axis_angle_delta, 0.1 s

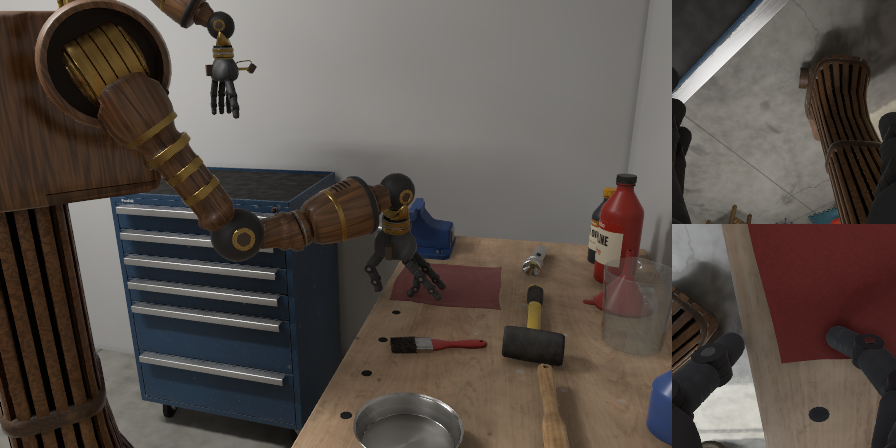R 601 -262 20, 5 12 -99, 69 -72 -5, 55, tips 0 -36 145, 23 103 129, 0 37 147, -23 103 129. L 435 370 377, 0 0 -100, 0 -100 0, 126, tips 0 76 145, 23 -74 147, 0 -74 147, -23 -74 147. Camera -17 -1232 534, 42 86 -30, 89 -45 -3

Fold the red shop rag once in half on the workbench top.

right position: -0.8 0.8 -0.5; rotation: -0.53 -0.83 0.17 2.9; gripper: 4.8; thumb: 0.0 0.3 -0.1; index: 0.0 -0.1 0.1; middle: 0.0 -0.4 0.0; ring: 0.0 -0.1 0.1
left position: 0.1 0.0 0.0
